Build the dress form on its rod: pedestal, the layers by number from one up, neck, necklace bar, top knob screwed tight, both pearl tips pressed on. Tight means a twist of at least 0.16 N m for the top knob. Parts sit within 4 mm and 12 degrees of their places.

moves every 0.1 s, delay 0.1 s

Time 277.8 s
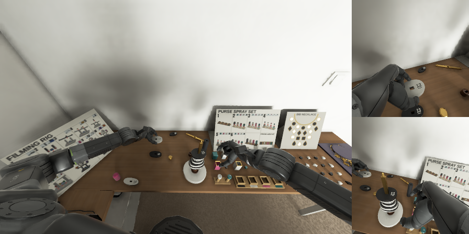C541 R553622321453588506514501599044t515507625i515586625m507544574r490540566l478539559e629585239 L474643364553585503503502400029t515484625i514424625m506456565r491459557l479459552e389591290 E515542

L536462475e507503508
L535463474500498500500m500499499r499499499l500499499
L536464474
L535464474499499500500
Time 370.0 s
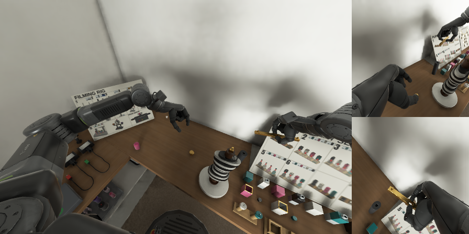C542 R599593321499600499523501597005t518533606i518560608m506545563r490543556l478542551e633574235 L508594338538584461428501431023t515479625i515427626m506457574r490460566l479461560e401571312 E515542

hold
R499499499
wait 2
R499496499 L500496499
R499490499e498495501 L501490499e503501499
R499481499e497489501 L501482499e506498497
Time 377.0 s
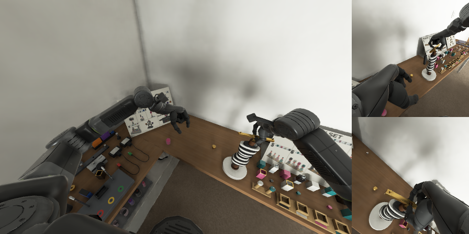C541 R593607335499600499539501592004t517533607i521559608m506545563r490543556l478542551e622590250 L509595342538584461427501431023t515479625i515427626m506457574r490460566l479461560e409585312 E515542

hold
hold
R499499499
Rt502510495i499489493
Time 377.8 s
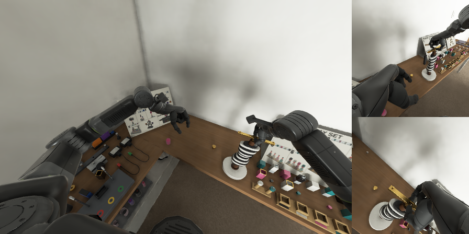C541 R593608335499600499538501592005t518533607i518559607m506545563r490543556l478542551e622590250 L509595342538584461427501431023t515479625i515427626m506457574r490460566l479461560e409585312 E515542

R498501499
R498503499
R499505499
R499504499
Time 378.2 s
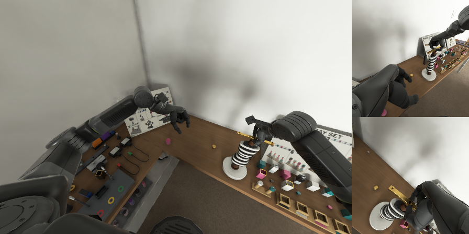C541 R593609335499600499538501593004t518533606i518559607m506545563r490543556l478542551e622591250 L509595342538584461427501431023t515479625i515427626m506457574r490460566l479461560e409585312 E515542

hold
hold
hold
R499504498
R499506498
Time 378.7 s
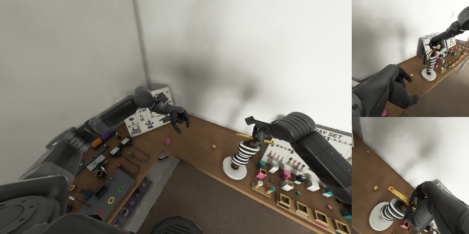C541 R593609335499600500538501593004t518533606i518559607m506545563r490543556l478542551e622591250 L509595342538584461427501431023t515479625i515427626m506457574r490460566l479461560e409585312 E515542

R499506498
hold
hold
hold
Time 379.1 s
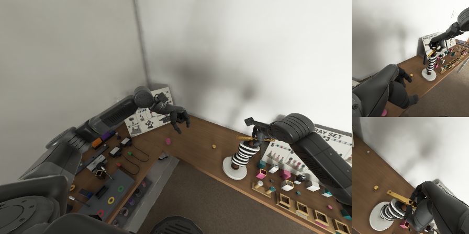C541 R593610335499600500538501593004t518533606i518559607m506545563r490543556l478542551e622591249 L509595342538584461427501431023t515479625i515427626m506457574r490460566l479461560e409585312 E515542

R499500498500500502500
R500499498501500504500
R500499498503500507500
R501499498504500510500
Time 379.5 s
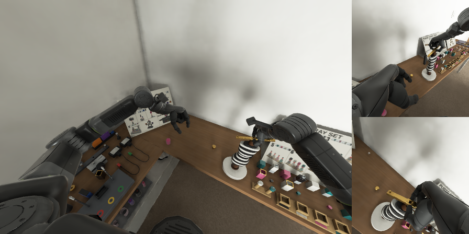C541 R593610335494600501538501593004t518533606i518559607m506545563r490543556l478542551e623592247 L509595342538584461427501431023t515479625i515427626m506457574r490460566l479461560e409585312 E515542

R501499498505500511500
R501500498504501510500
R500500498503501507500
R500501498
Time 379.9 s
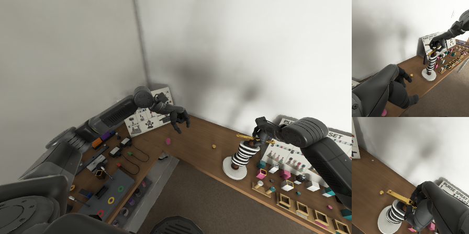C541 R593610335481598506538502592004t518533606i518559607m506545563r490543556l478542551e624593242 L509595342538584461427501431023t515479625i515427626m506457574r490460566l479461560e408585312 E515542

R500502499
R500502499
R500502499t500509497
hold
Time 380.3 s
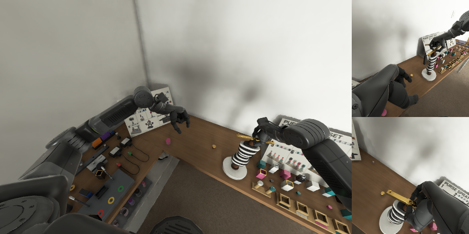C541 R593611335480598507538501593004t518533606i518559607m506545563r490543556l478542551e624593242 L509595342538584461427502431023t515479625i515427626m506457574r490460566l479461560e409585312 E515542

hold
hold
hold
Rt500505498i501494497
Rt500499500i500499500
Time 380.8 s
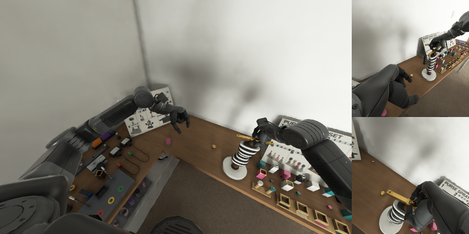C541 R593611335480598507538502592004t518533606i518559607m506545563r490543556l478542551e624594242 L509595342538584461427501431023t515479625i515427626m506457574r490460566l479461560e409585312 E515542

Ri500501500
Rt500498500i500502500
Rt500498500i500502499
Rt500497500i500503500
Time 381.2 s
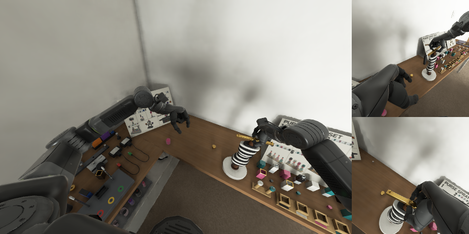C541 R593611335480598507538501592008t518531606i518561607m506545563r490543556l478542551e624594242 L509595342538584461427501431023t515479625i515427626m506457574r490460566l479461560e409585312 E515542

R499499499t499494500i499506500m500499504r500499504l500499503
Rm500499506
Rt500497500m500500506r500498507l501498506
Rt500501500m500500506r500500504
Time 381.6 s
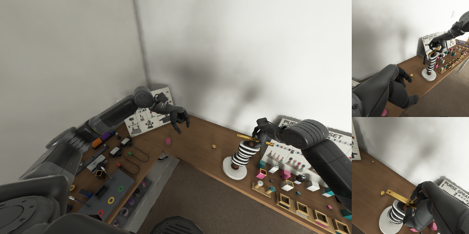C541 R593611335480598507538501592015t517525606i517567607m506544567r490542559l478541554e624594242 L509595342538584461427501431023t515479625i515427626m506457574r490460566l479461560e409585312 E515542

Rt500501500m500500505r500501503l500500503
Rm500499504r500500502l500500502
R500492499
R500480498
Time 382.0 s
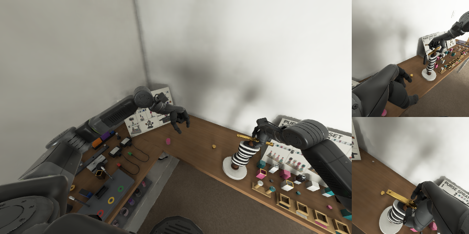C541 R593611335480598507538502592014t517526606i517567607m506543574r490541564l478539559e624593242 L509595342538584461427501431023t515479625i515427626m506457574r490460566l479461560e409585312 E515542

R503467502500501499500r500499501l501500501
R508457508499505498500
R505462522498509496500r500499501
R495480538498513495500
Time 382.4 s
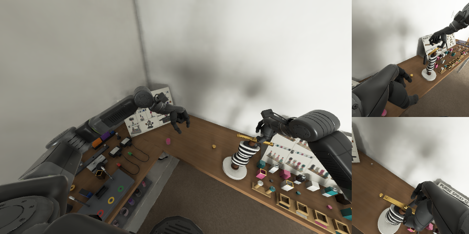C540 R595598337482598507542502591014t517526606i517567607m506543574r490540565l479539559e623588251 L509595342538584461427501431023t515479625i515427626m506457574r490460566l479461560e409585313 E515542

R482503547497515495500
R473519546497515495500e465499549
R469530539497514494500
R468536532497514494500
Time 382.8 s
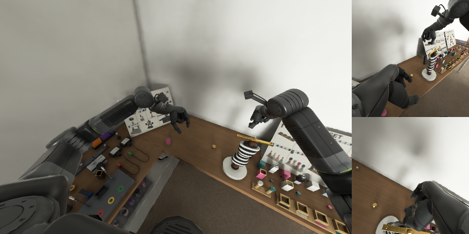C541 R588600355489599505559502581014t517526606i517567607m506543574r490540566l479539559e610587270 L509595342538584461427501431023t515479625i515427626m506457574r490460566l479461560e409585312 E515541

R468540526497514495500
R467542520497513496500
R470539514498511496500
R474532509499508497500
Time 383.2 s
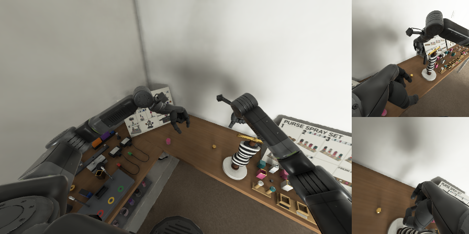C541 R575618365497600501574502568014t517526606i517567607m506543574r490540566l479539559e594591281 L509595342538584461427502431023t515479625i515427626m506457574r490460566l479461560e409585312 E515542

R484520504499505498500
hold
R499501499
hold
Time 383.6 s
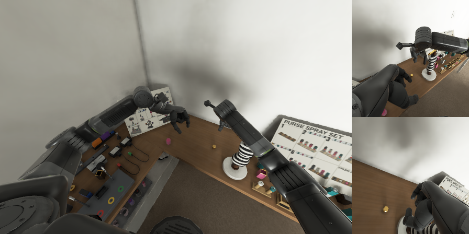C541 R571623367499600500577501564014t517526606i517567607m506543574r490540566l479539559e590592282 L509595341538584461427502431023t515479625i515427626m506457574r490460566l479461560e409585312 E515542

hold
hold
Rt501498504i500504506m499500504
Rt501488514i500516516m499505523
Rt500474517i502529516m499528544
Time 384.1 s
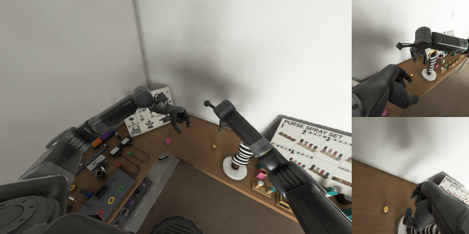C541 R571623367499600500577501564017t517525609i517571612m506543577r490540566l479539559e589592283 L509595342538584461427502431023t515479625i515427626m506457574r490460566l479461560e409585312 E515542

Rt500468512i503528509m499552543
Rt499476503i506519501m499555525
Rt498488499i505509499m502534506
Rt498494498m502516500
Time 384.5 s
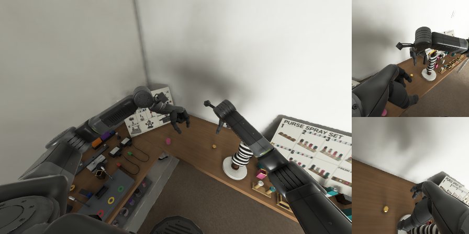C541 R571623367499600500577501564094t517492624i521603625m504597626r490540566l479539559e589592283 L509595342538584461427502431023t515479625i515427626m506457574r490460566l479461560e409585312 E515542

hold
Rt499498500
hold
hold
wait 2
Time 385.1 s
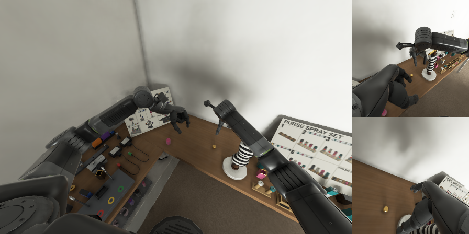C541 R571623367499600500577501564096t515488623i523606624m506606625r490540566l479539559e589592283 L509595342538584461427502431023t515479625i515427626m506457574r490460566l479461560e409585312 E515542

R500511499t500510502i500496501m500495500
R499523499t500515502i500490501m500490500
R497538498t500516501i500488501m500488500e495512494
R497544499t500511500i500488500m500488500
